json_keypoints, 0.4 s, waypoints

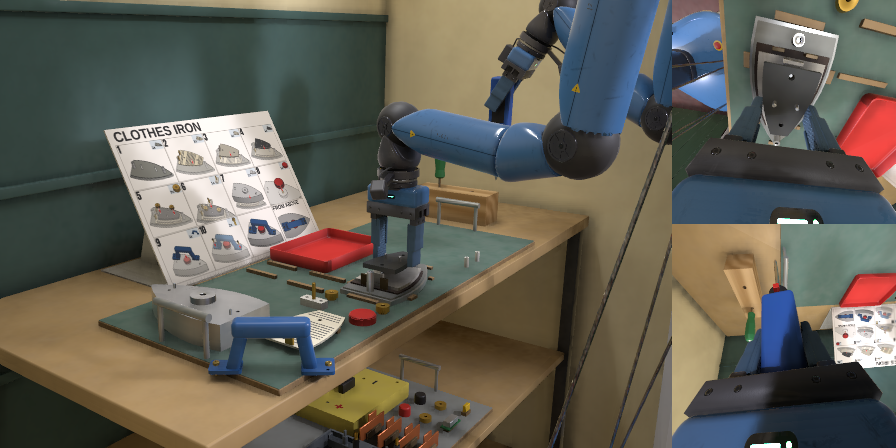R 463 -279 289, 50 8 -86, -17 99 0, 46. L 442 145 62, 0 0 -100, 100 0 0, 58. Base. Camera -165 1154 427, 57 -78 -26, -81 -59 1
{"right": {"points": [403.9, -289.6, 392.7, 469.0, -312.0, 289.0, 457.7, -246.9, 288.9]}, "left": {"points": [442.3, 145.3, 181.8, 480.8, 145.2, 61.6, 403.2, 144.9, 61.9]}, "base": [0.0, 0.0, 0.000]}

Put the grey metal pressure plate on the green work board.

{"right": {"points": [403.0, -289.6, 393.8, 467.3, -307.1, 290.1, 457.7, -251.8, 290.0]}, "left": {"points": [461.6, 180.6, 203.9, 495.8, 180.7, 83.9, 427.8, 180.6, 83.8]}, "base": [-0.4, 0.0, 0.000]}
